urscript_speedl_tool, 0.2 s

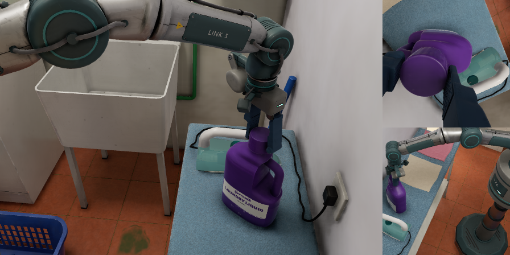R 156 541 615, 1 100 2, -59 -1 81, 59. Camera 808, 0 65 76, 100 0 0

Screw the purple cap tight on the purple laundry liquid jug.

speedl(in_tool([-0.022, 0.004, -0.001, 0.02, -0.07, 0.60]), a=5)
rq_move(117)
